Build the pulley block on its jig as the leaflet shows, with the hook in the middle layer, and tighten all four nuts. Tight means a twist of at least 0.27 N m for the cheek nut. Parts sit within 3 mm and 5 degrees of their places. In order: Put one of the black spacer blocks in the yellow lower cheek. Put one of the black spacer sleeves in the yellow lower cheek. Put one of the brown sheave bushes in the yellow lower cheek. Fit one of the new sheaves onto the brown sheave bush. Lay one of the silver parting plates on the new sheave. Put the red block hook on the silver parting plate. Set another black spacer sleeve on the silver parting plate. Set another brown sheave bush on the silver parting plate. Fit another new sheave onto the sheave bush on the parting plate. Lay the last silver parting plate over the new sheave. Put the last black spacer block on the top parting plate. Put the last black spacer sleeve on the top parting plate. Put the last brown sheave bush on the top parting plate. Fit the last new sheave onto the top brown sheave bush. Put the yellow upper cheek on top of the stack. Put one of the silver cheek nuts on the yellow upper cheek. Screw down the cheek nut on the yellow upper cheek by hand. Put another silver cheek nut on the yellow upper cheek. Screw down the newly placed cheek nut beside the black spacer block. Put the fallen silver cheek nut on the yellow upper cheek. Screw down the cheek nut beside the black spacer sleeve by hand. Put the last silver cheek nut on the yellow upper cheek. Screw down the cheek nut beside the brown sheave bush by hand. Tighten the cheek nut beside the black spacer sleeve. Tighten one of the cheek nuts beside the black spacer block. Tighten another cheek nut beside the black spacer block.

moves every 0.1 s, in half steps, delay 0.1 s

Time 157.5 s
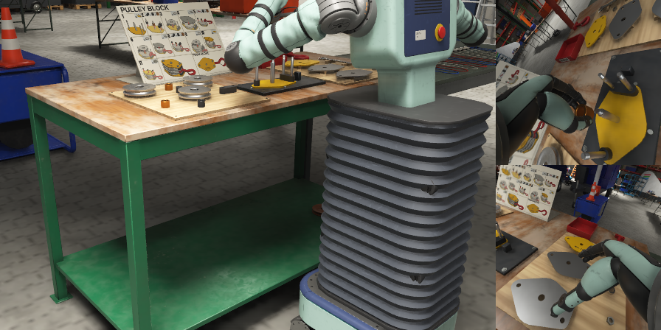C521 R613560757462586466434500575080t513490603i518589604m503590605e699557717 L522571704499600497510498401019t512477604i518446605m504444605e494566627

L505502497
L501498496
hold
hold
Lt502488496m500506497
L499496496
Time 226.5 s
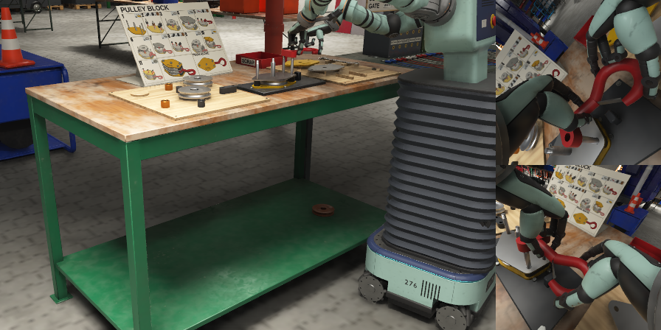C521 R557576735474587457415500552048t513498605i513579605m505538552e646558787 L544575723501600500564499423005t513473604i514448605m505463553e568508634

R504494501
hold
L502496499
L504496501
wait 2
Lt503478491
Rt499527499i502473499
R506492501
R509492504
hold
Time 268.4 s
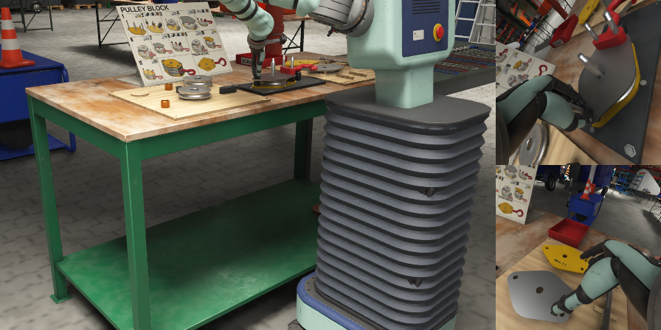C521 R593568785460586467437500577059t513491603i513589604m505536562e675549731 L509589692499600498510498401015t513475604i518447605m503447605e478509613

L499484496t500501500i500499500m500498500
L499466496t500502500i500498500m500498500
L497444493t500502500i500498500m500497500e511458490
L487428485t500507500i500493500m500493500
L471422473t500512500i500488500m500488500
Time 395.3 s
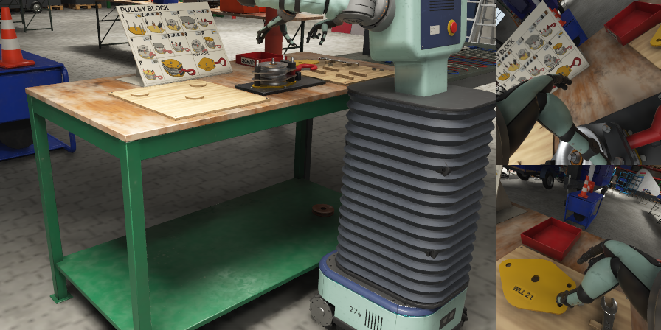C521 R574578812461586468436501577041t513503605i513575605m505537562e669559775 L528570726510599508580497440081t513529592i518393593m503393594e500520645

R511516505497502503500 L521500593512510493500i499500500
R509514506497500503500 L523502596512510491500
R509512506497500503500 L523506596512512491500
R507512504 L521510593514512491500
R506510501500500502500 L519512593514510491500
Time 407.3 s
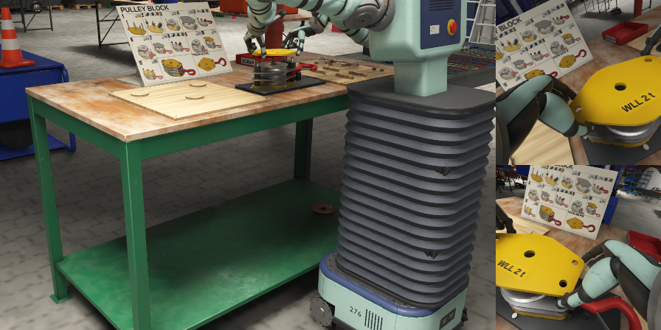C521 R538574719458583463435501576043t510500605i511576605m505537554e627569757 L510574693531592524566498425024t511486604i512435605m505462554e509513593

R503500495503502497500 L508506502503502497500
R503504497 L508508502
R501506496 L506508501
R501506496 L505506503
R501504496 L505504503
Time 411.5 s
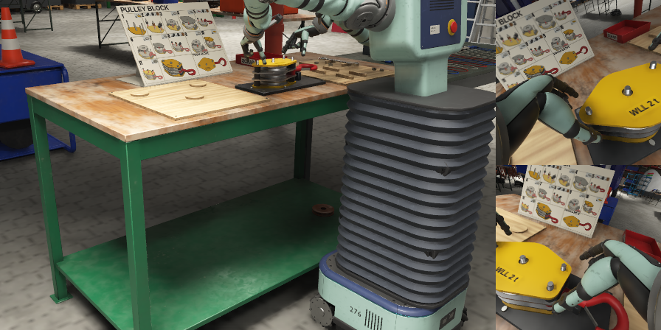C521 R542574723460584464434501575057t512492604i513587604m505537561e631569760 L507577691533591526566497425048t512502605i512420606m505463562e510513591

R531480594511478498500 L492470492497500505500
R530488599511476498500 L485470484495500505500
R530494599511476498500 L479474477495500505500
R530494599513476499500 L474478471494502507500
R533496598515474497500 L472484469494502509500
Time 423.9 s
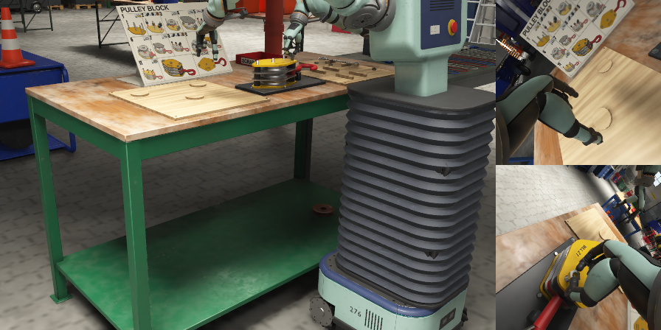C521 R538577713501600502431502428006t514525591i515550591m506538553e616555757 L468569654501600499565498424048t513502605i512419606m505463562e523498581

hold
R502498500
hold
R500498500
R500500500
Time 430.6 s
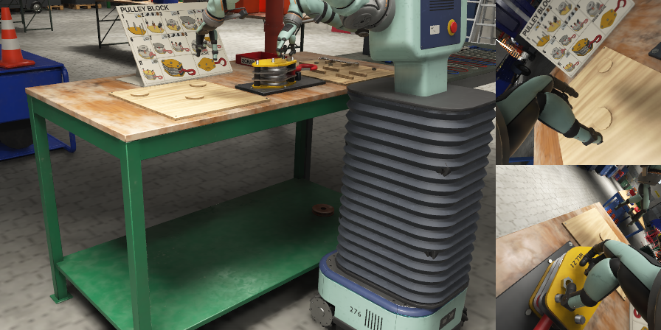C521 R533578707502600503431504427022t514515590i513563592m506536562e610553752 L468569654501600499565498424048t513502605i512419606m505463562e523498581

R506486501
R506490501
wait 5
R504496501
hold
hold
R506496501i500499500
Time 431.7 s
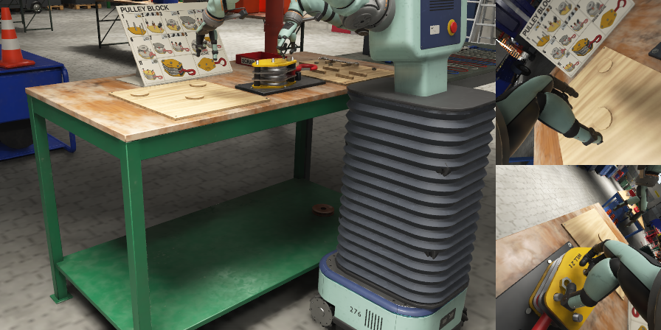C521 R533576708502600503431504428022t514515590i513563592m506536562e610552753 L468569654501600499565498424048t513502605i512419606m505463562e523498581

R512496509497500503500t500503500i500498500
R518498519496506507500t500502500i501497499
R515498516499536506500i500498500
R507496506500568502500i500499500e519506515
R504498499500582500500t500503499i500497499m500500499e507500506
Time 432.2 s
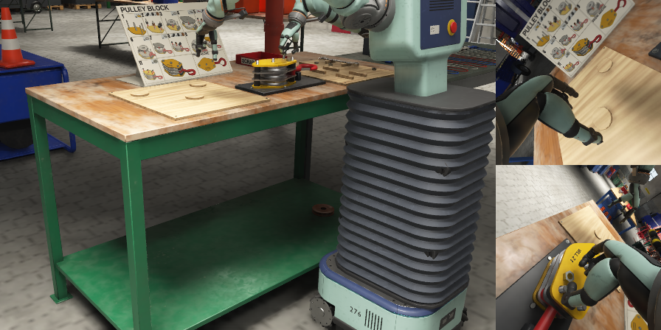C521 R536576710499600501423500436019t514517590i514561591m506536562e615554757 L468569654501600499565498424048t513502605i512419606m505463562e523498581

R502496499500586500500t500501500i500499500m500500501
R502494499500586502500t500502499i500497499m499500500
R502498499500580502500t500501500i500500501m500500501
R502508499500550500500i500498500
R504518499t500500501i500501501
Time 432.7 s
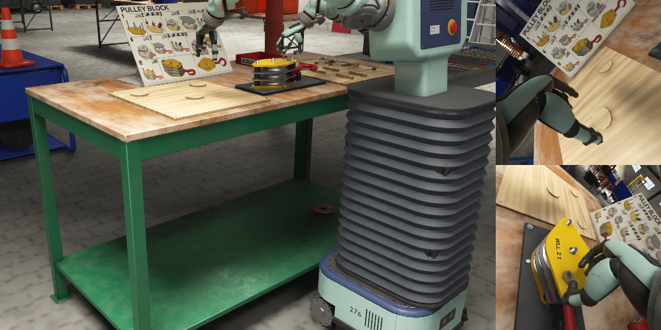C521 R536576710500600502401500510015t514519590i514559591m505536562e613551757 L468569654501600499565498424048t513502605i512419606m505463562e523498581

R504520499500502500500i500501500
R504514501i500501500
R502510500
R502506499
R502502499
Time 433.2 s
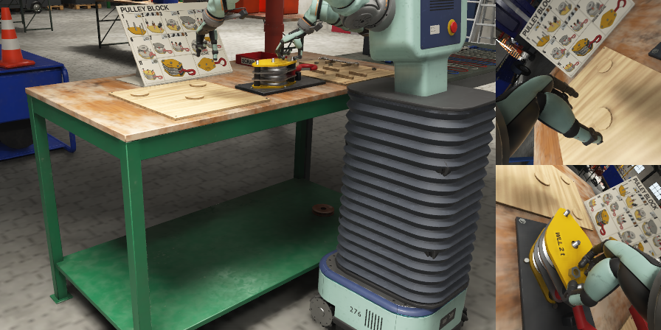C521 R536581710500600502402500518016t514519591i514559592m506536563e613553755 L468568654501600499565498424048t513502605i512419606m505463562e523498581

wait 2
Rt501503500i500498501
Rt501509500i501492501
R502498499t500504500i500499500
Rt500503499i500497499m500500498
R504498499t501504498i501496498m500500497
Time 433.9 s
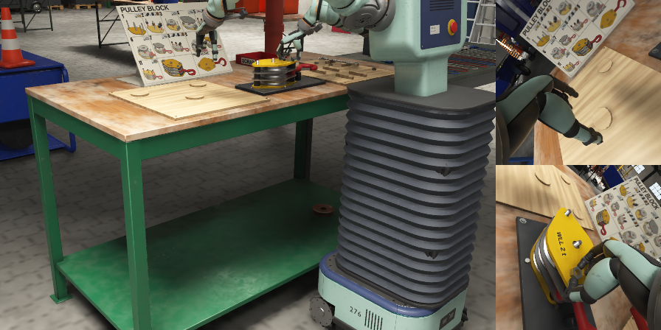C521 R536582710500600502402500518008t514525591i515554592m506536563e613553755 L468569654501600499565498424048t513502605i512419606m505463562e523498581

Rt501505498i501495498
Rm500500497
Rt500504498i500496498m500500497
hold
Rm500500497
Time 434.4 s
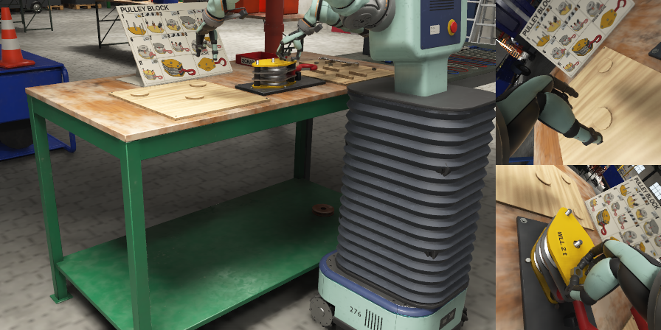C521 R537582710500600502402500518005t515527590i515553590m506536558e613553755 L468569654501600499565498424048t513502605i512419606m505463562e523498581

Ri501495499
Rt501505499m500500497
hold
R502494499
R502492499i501494498m500501499
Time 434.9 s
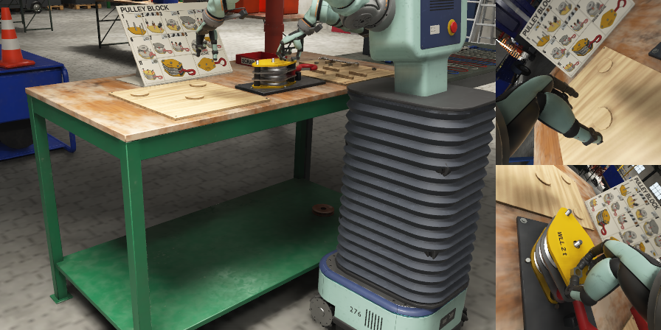C521 R537582710500600502402500518005t515527590i515553591m506536554e613553755 L468568654501600499565498424048t513502605i512419606m505463562e523498581

R504488501
R504486501
R502486500t500506497m500501499
R502484499
R504484499
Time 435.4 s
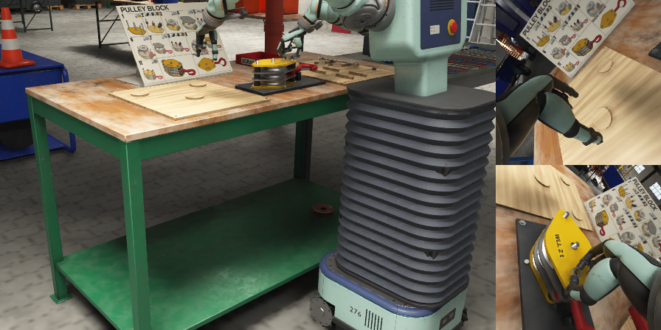C521 R536579710500600501402500518005t515527590i515552592m506538553e613552756 L468568654501600499565498424048t513502605i512419606m505463562e523498581

R504486499
hold
hold
hold
R508498510
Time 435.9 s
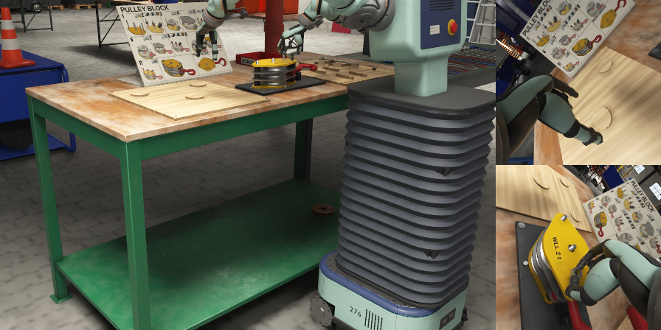C521 R537577710500600502402500518006t515527590i515552592m506538553e612550756 L468569654501600499565498424048t513502605i512419606m505463562e523498581

R516498518501500502500e516512510
R520496521
R518498519
R510500511
R503500503
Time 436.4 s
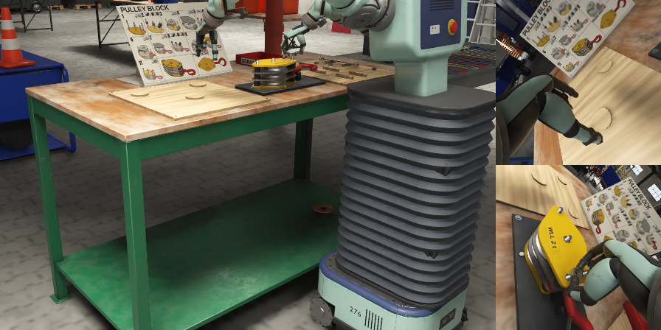C521 R540578714499600502402499517006t515527590i515552592m506538553e616552759 L468568654501600499565498424048t513502605i512419606m505463562e523498581

hold
hold
hold
hold
R506498499
R506500499498500500500
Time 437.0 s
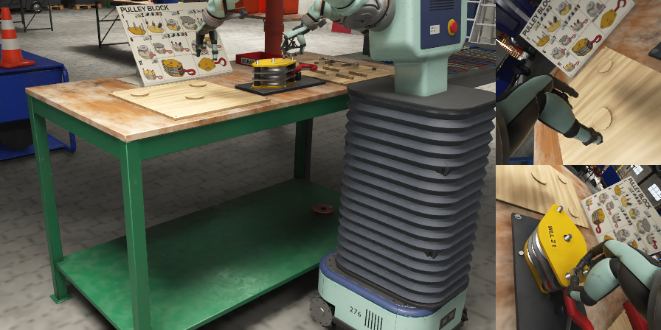C521 R540578714499600502402499518006t515527590i515552592m506538553e617553759 L468568654501600499565498424048t513502605i512419606m505463562e523498581

R504500499
hold
R502502499
R504504499
R504504499
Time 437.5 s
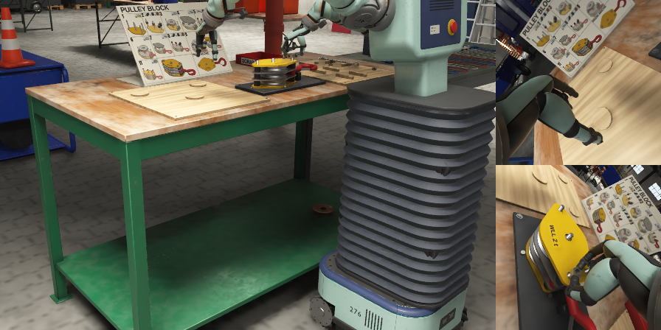C521 R540579714500600501402499518006t515527590i515552592m506538553e617553759 L468569654501600499565498424048t513502605i512419606m505463562e523498581

R504504499
R504504501
R504502499
R504496499t501505499i501493497
hold
hold
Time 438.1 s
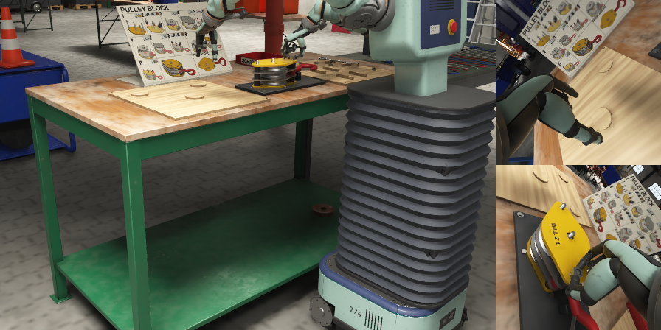C521 R540580714500600501402499518005t515528591i515553592m506538553e617554759 L468569654501600499565498424048t513502605i512419606m505463562e523498581

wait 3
R504496499500484500500t501503498i501495497
R504498499500468500500t500501499i500498499
R504498499500464500500t500499500i500501500
R504498499500464502500i500501500
R502498500500462502500t499498500i500502500
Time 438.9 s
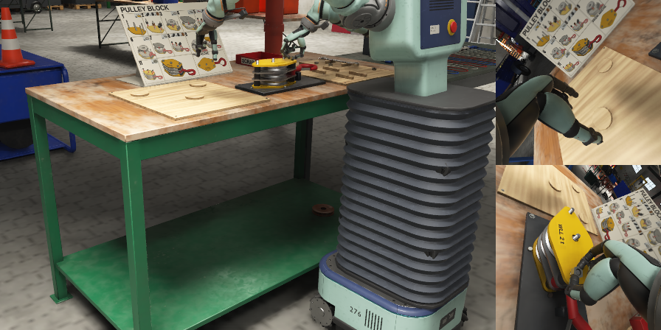C521 R540580714500600501400500496007t515527590i515555592m506538553e620555761 L468569654501600499565498424048t513502605i512419606m505463562e523498581

R502498500500462500500t499497500i500502500
R502498500500464500500t499496501i500503500
R502498500500464500500t500497501
R502496499500464500500t500498500i500501500m500500501
R502496500500464500500m500499504
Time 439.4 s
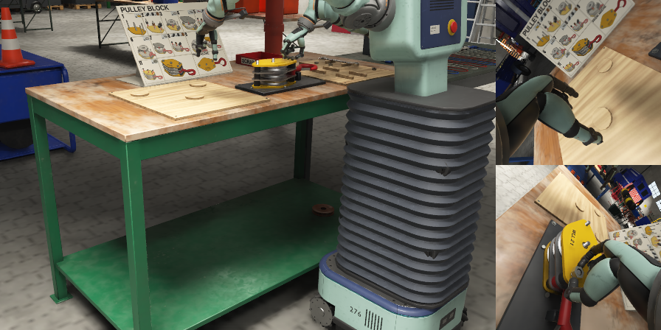C521 R540581714499600501407500464012t514523591i515558592m506538553e621555761 L468569654501600499565498424048t513502605i512419606m505463562e523498581

R502498500500464500500m500498506
R500498500500464500500t500499500i499499500m500499506
R500498498500462500500m500500505
R500498500500466500500m500500504
R489500512500480500500
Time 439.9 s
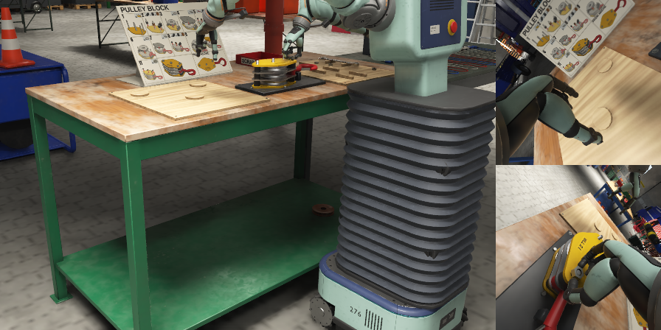C521 R539581714499600501425500434012t514522591i514557592m506537559e619555760 L468568654501600499565498424048t513502605i512419606m505463562e523498581

R477500517
R486500491
R505498462e491510486
R532496468
R550496487
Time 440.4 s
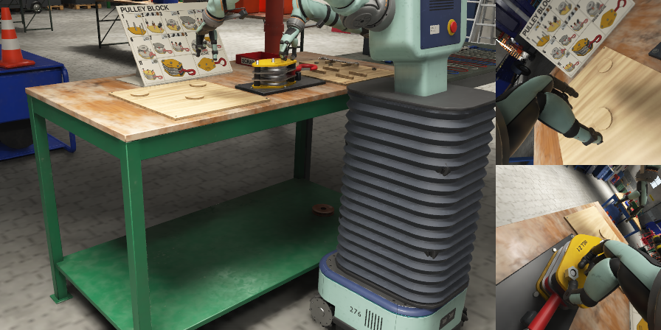C521 R536581713499600501431500427013t511521591i514557592m506536562e616555757 L468569654501600499565498424048t513502605i512419606m505463562e523498581

R536496513t506502499
R505496538
R474498533500500500500t501500500
R455500516
R471500483t499500500i500496498
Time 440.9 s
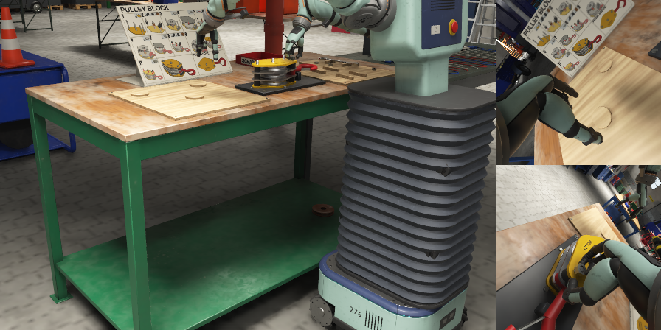C521 R539581716499600501432500427014t515522591i514560593m506536562e619555760 L469568654501600499565499424048t513502605i512419606m505463562e523498581

R502498457i500499499
R533494465
R553494486
R538496513t506502499
R507498539
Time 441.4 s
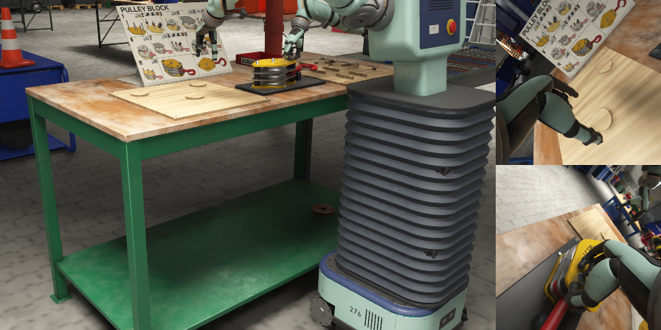C521 R541581712498600501431500427013t512521591i514557591m506536562e619556760 L468569655501600499565498424048t513502605i512419606m505463562e524498581

R476500533t501500500
R457500517
R472500487
R501498459
R531496466
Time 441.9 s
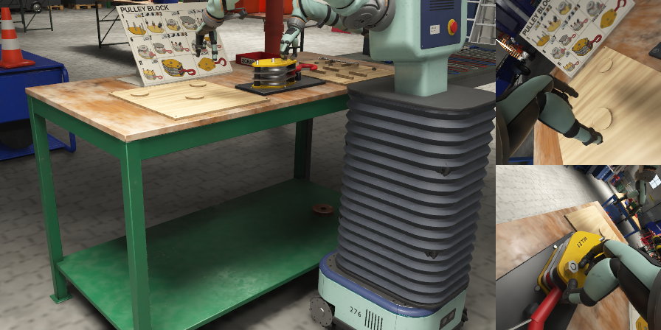C521 R536582715499600501431500427013t515521591i514557591m506536562e617554758 L468569655502600499565498424048t513502605i512419606m505463562e523498581

R547496484
R534494514
R505494540
R474496533e488498491
R455500516
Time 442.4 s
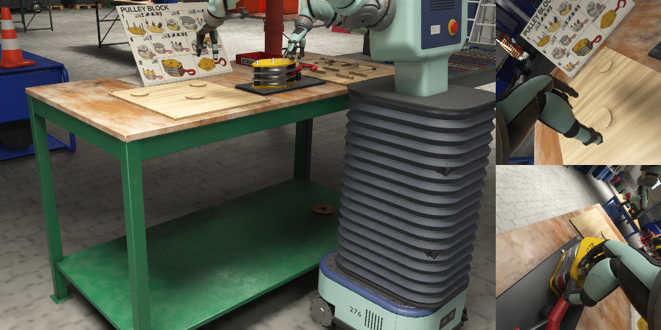C521 R542581715498600501432499427014t514521591i514559592m506536562e621555761 L469568654501600499565499424048t513502605i512419606m505463562e523498581

R471500485i500496499
R499498459i500499500
R529496466
R549494485
R536494513t504503499
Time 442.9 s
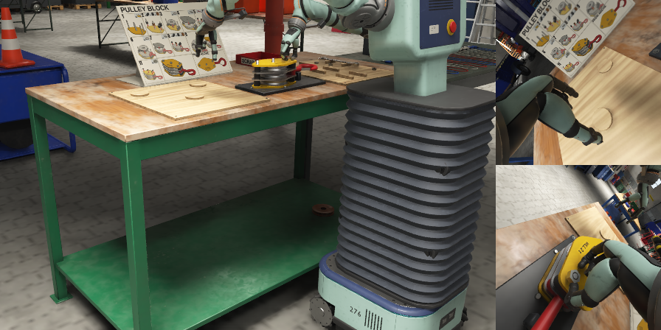C521 R538581713499600501431500427015t511519591i514557591m506536562e617555758 L468569655501600499565498424048t513502605i512419606m505463562e523498581

R505496540
R473498535t500501500
R456500522
R469498509i500496499
Ri500499500
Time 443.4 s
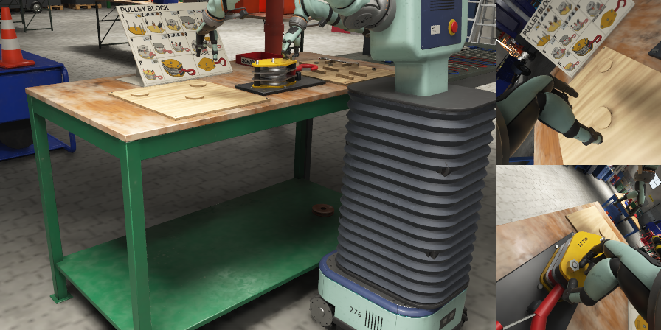C521 R535581718499600501431500427012t514522591i514558592m506536562e617554758 L468569654502600499565498424048t513502605i512419606m505463562e523498581

hold
hold
hold
hold
hold
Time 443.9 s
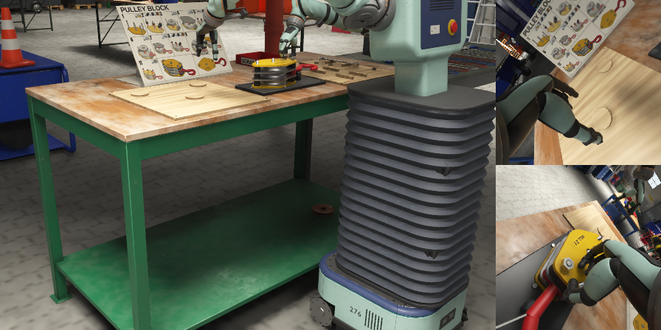C521 R535581718499600501431500427012t514522591i514557592m506536562e617554758 L469568654501600499565498424048t513502605i512419606m505463562e523498581

R500498500
R502498500
hold
hold
hold
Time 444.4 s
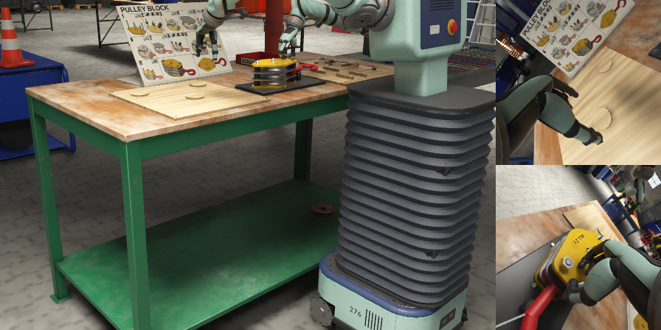C521 R535581718499600501431500427012t514522591i514557592m506536562e616554758 L468568654501600499565498424048t513502605i512419606m505463562e523498581

R506498475
R515498452
R533498465
R548498487
R536498515t505502499
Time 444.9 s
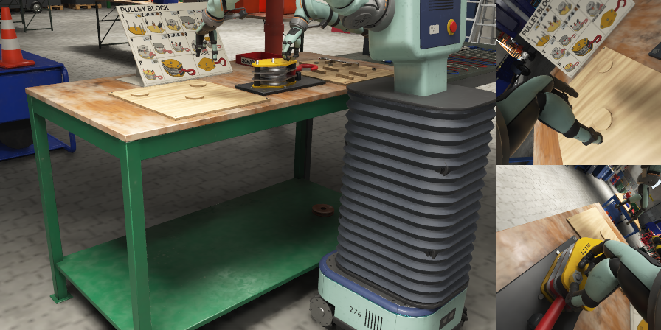C521 R539581712499600501431500427014t511520591i514557592m506536562e617555759 L468569655502600499565498424048t513502605i512419606m505463562e523498581

R507498539
R474498531
R453498516
R469498484i500496499
R499498459e484508482
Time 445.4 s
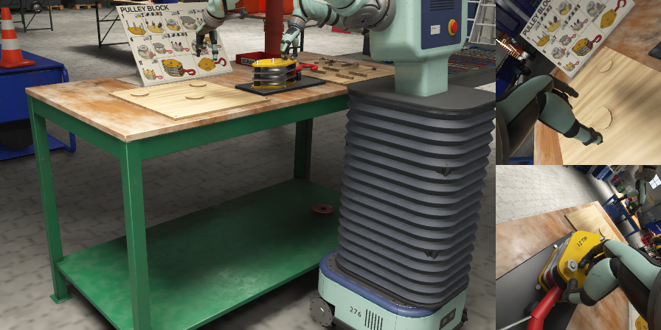C521 R535581716499600501431500427012t515522591i514557592m506536562e617554759 L468569654501600499565498424048t513502605i512419606m505463562e523498581

R533496465
R551496485t501501500i500501500
R538498513t505503499
R507498539
R474498533t501500500
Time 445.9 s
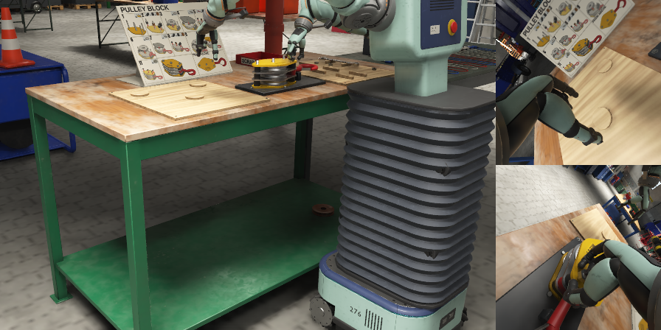C521 R542581715498600501432499427013t514522590i515560592m506536562e621556761 L469568654501600499565499424048t513502605i512419606m505463562e524498581

R456498514
R473498485i500496499
R502496464i500499500
R532494468
R548494487
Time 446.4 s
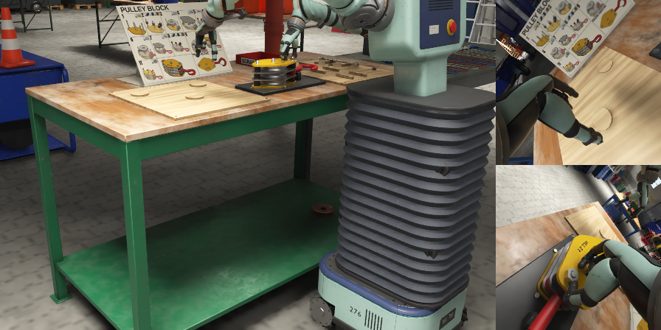C521 R537582713499600501431500427014t512520591i514557591m506536562e616554758 L468569655502600499565498424048t513502605i512419606m505463562e523498581

R534496514t503502499
R505498540
R476498533
R459500519
R475500486i500495499
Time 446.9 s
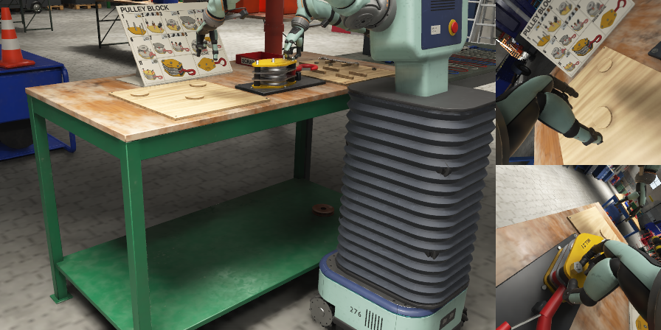C521 R538581717499600501431500427014t514521590i514559592m506536562e620555761 L468568654501600499565498424048t513502605i512419606m505463562e523498581

R502496457i500498500
R531494464
R548496487i500501500
R533498516
R505498540e513506507
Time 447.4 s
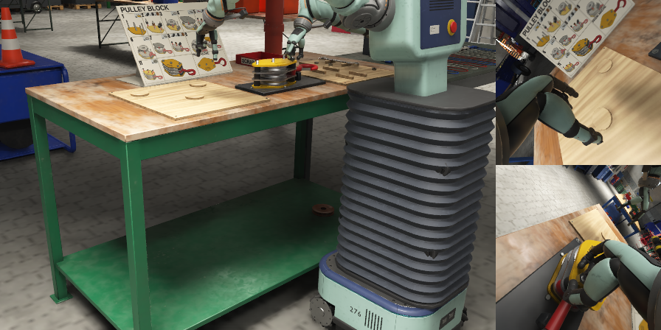C521 R542581712498600501431499427013t514521591i514557592m506536562e619555760 L469568654501600499565498424048t513502605i512419606m505463562e524498581

R474498533
R455498516
R471498485i500495499
R499498461i500498500
R530496468
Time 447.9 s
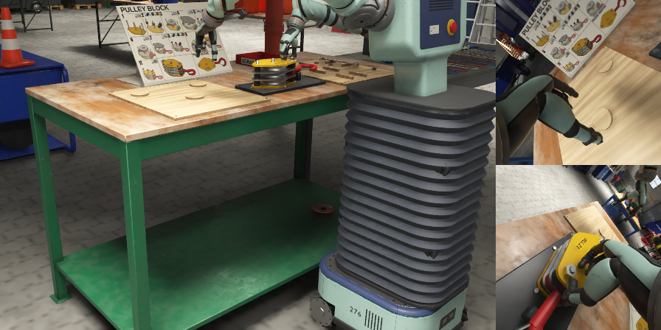C521 R536582714499600501431500427014t512520591i514557591m506536562e616554758 L468569655502600499565498424048t513502605i512419606m505463562e523498581

R548496487
R535496516i500501500
R509496541
R476498533
R455500516i500495498
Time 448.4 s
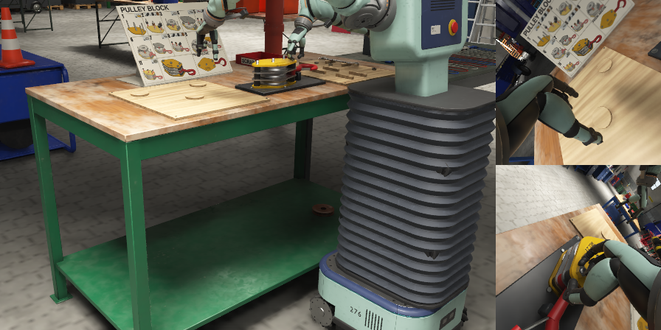C521 R540581717498600501432500427015t514522590i514562593m506536562e620555761 L469568654501600499565499424048t513502605i512419606m505463562e523498581

R471500483i500494498
R501498459
R532494467i500500501
R548494487i500501501
R533498516
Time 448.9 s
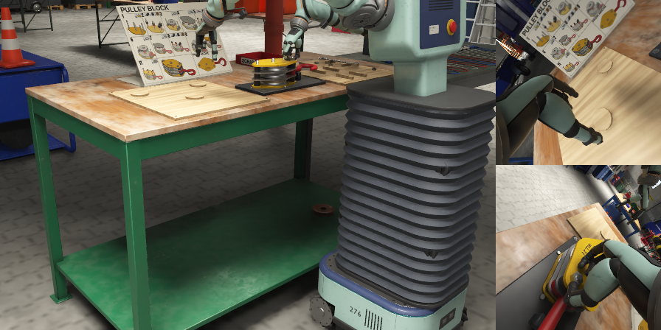C521 R540581712498600501431500427014t513520591i514557591m506536562e618554759 L468569655501600499565498424048t513502605i512419606m505463562e523498581

R505500540
R474500533
R454500520
R467500509i500495498
hold
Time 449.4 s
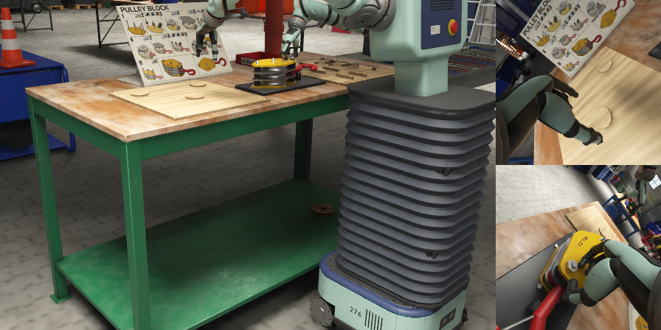C521 R535582718499600500431500427012t514522590i515557591m506536562e617554759 L468569654502600499565498424048t513502605i512419606m505463562e523498581

Ri499499500
hold
Ri500501501
hold
R503498488
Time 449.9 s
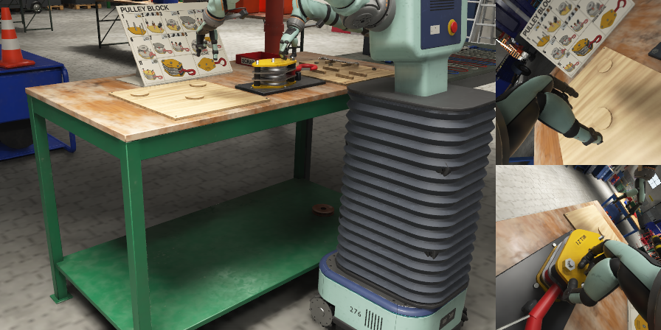C521 R536582717499600501431500427012t514522590i514557591m506536562e617554759 L468568654501600499565498424048t513502605i512419606m505463562e523498581

R506498464
R519496461
R540496477
R544496498e527514515
R521496532t503501499
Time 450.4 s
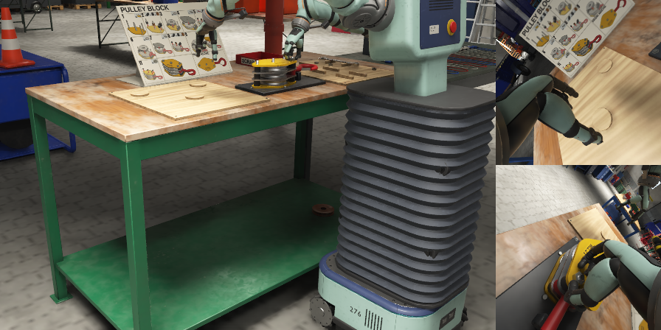C521 R541582712498600501431499427013t513521591i515557592m506536562e618554760 L468569655501600499565498424048t513502605i512419606m505463562e523498581

R490498541t501500500
R461500528
R460500503t499500500i499494498
R485498470i499496499
R516498459i500498499
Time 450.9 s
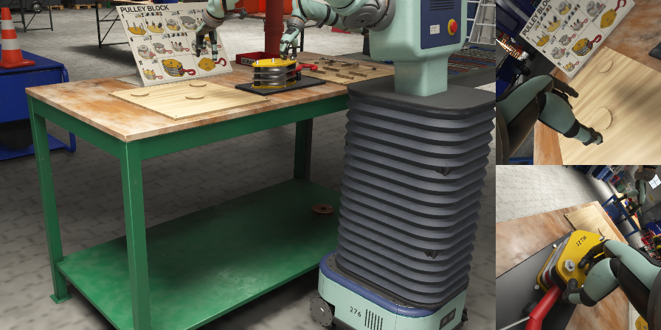C521 R535582716499600501431500427012t514521590i514557591m506536562e617554758 L468569655502600499565498424048t513502605i512419606m505463562e523498581

R543496473i500499500
R546496498t504501500
R523498532t504501500i500501501
R492498541
R460498530t500501500
